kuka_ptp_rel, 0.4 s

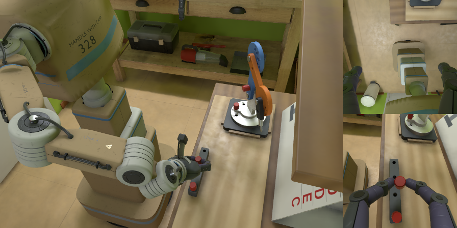R joints 90 48 -105 63 -45 44 123, 516 -290 107, 17 70 -69, 98 -11 13, 16, tips 0 -16 147, 0 16 147. L joints 149 -3 -129 74 -73 66 -114, 392 119 363, 0 0 -100, 0 -100 0, 126, tips 0 75 146, 0 -74 147. Torso joints 526. Base. Camera 633 -709 788, -26 62 -74, 95 29 -9

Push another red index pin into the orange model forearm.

R: PTP_REL {A1 1.12, A2 4.61, A3 2.68, A4 13.22, A5 7.94, A6 -8.09, A7 -4.86}
R: GRIP(1.0)
L: PTP_REL {A1 0.23, A2 -0.30, A3 -0.50, A4 -0.43, A5 0.01, A6 0.58, A7 -0.42}
SET_torso({t1 -1.8})
